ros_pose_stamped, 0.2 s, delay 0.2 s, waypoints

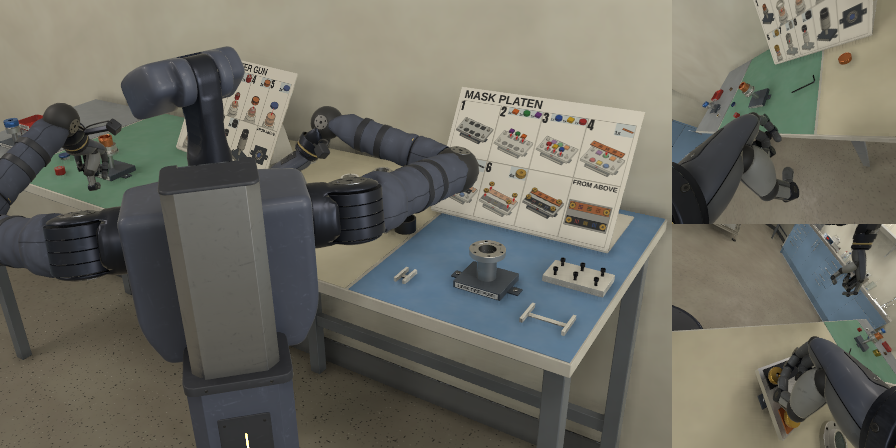R 478 -140 59, 1 2 -100, 9 100 2, 0, tips 20 38 105, 20 48 106, 7 45 63, -10 43 56, -22 41 51. L 599 274 119, 0 0 -100, -99 17 0, 26, tips 16 -18 107, 16 -76 108, 6 -43 74, -10 -40 66, -21 -39 59. Base. Camera -1040 -30 785, 88 -13 -45, -17 -98 -5
right_pose: {position: {x: 0.4777, y: -0.1397, z: 0.0589}, orientation: {x: 0.046, y: 0.999, z: 0.009, w: 0.003}}
right_gripper: {position: 0.0000}
right_thumb: {thumb_x: 0.0197, thumb_y: 0.0384, thumb_z: 0.1051}
right_index: {index_x: 0.0198, index_y: 0.0483, index_z: 0.1059}
right_middle: {middle_x: 0.0068, middle_y: 0.0447, middle_z: 0.0628}
right_ring: {ring_x: -0.0104, ring_y: 0.0432, ring_z: 0.0561}
right_little: {little_x: -0.0218, little_y: 0.0414, little_z: 0.0508}
left_pose: {position: {x: 0.5991, y: 0.2744, z: 0.1194}, orientation: {x: 0.644, y: -0.765, z: -0.001, w: 0.000}}
left_gripper: {position: 0.0265}
left_thumb: {thumb_x: 0.0160, thumb_y: -0.0180, thumb_z: 0.1067}
left_index: {index_x: 0.0162, index_y: -0.0756, index_z: 0.1080}
left_middle: {middle_x: 0.0065, middle_y: -0.0435, middle_z: 0.0738}
left_ring: {ring_x: -0.0099, ring_y: -0.0404, ring_z: 0.0657}
left_little: {little_x: -0.0211, little_y: -0.0392, little_z: 0.0595}
base: {forward: 0.0000, left: 0.0000, turn_left: 0.000}

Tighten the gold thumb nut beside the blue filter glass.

right_pose: {position: {x: 0.4779, y: -0.1395, z: 0.0708}, orientation: {x: 0.047, y: 0.999, z: 0.009, w: 0.001}}
right_thumb: {thumb_x: 0.0187, thumb_y: 0.0394, thumb_z: 0.1041}
right_index: {index_x: 0.0198, index_y: 0.0513, index_z: 0.1059}
right_middle: {middle_x: 0.0069, middle_y: 0.0427, middle_z: 0.0658}
right_ring: {ring_x: -0.0104, ring_y: 0.0432, ring_z: 0.0591}
right_little: {little_x: -0.0211, little_y: 0.0406, little_z: 0.0514}
left_pose: {position: {x: 0.5996, y: 0.2722, z: 0.1206}, orientation: {x: 0.643, y: -0.766, z: -0.001, w: 0.000}}
left_gripper: {position: 0.0268}
left_thumb: {thumb_x: 0.0152, thumb_y: -0.0183, thumb_z: 0.1066}
left_index: {index_x: 0.0162, index_y: -0.0755, index_z: 0.1080}
left_middle: {middle_x: 0.0065, middle_y: -0.0435, middle_z: 0.0739}
left_ring: {ring_x: -0.0100, ring_y: -0.0401, ring_z: 0.0659}
left_little: {little_x: -0.0208, little_y: -0.0392, little_z: 0.0596}
base: {forward: 0.0001, left: 0.0000, turn_left: 0.005}
